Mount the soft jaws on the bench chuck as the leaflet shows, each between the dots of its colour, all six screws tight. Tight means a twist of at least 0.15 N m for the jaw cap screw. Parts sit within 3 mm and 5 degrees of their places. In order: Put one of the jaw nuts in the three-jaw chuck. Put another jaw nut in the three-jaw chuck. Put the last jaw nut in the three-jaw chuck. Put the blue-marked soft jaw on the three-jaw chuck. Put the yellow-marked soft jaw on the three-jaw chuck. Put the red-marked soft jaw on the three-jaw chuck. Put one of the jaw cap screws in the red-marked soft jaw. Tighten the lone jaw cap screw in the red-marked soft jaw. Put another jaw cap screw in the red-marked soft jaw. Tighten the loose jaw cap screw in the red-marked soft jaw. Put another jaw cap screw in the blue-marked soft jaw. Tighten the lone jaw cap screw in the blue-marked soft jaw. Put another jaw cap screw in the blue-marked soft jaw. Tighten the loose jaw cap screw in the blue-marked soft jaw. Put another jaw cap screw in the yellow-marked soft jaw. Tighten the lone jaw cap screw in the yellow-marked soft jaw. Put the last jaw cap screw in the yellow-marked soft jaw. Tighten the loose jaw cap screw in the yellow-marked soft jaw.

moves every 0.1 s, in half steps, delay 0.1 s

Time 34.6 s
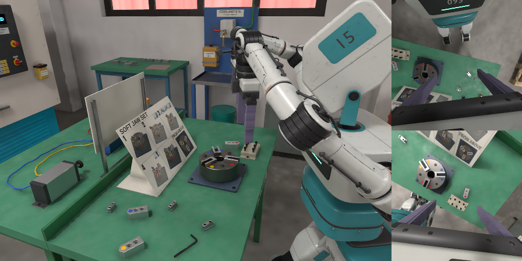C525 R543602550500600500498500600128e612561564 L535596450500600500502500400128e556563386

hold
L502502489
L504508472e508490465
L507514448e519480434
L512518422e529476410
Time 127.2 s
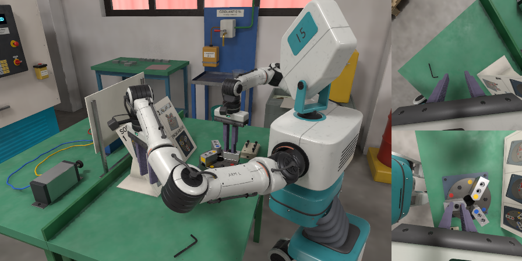C525 R531643504500600499408500539022e584580557 L460628435500600500437500578050e492593375

R500500500502390501500
R500500500502390501500e492522505
R501500498500390500500
R500500500500390500500e493520503
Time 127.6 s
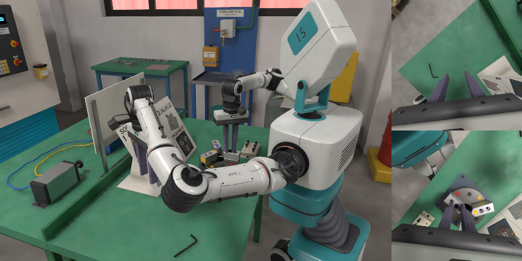C525 R531643504500600500405500468022e583584558 L460628435500600500437500578050e492593375

R500500500500390500500
R500500500500390500500
R500500500500390500500e494518501
R500500500500394500500
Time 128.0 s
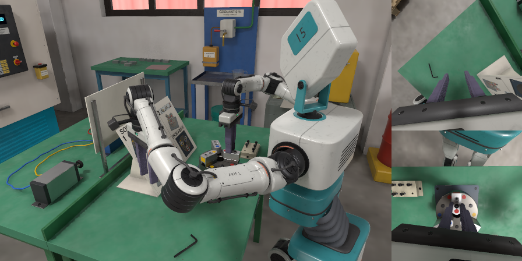C525 R531643504500600500470500405022e581590558 L460628435500600500437500578050e492593375

R500500500500410500500
R498500499500432500500
R500502500500464500500
hold
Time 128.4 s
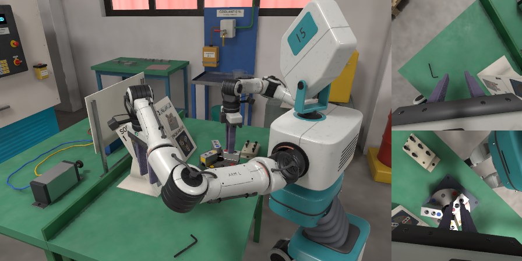C525 R531643504500600500526500403022e580593558 L460628435500600500437500578050e492593375

hold
R500498500500500500478
hold
hold
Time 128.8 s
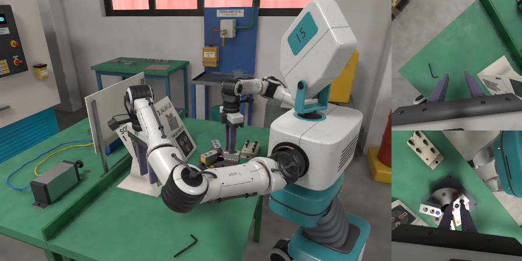C525 R531643504500600500531500405011e580594558 L460628435500600500437500578050e492593375

hold
hold
hold
R500500500500544500500e504488500
R500500500500590500500
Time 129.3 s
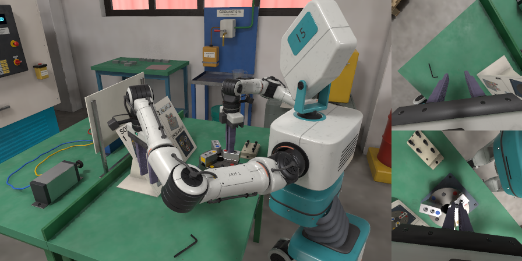C525 R531643504500600500527500404011e580594558 L460628435500600500437500578050e492593375

R500500500500606500500
R500500500500606500500e507480500
R500500500500606500500
R500500500500606500500e508476498
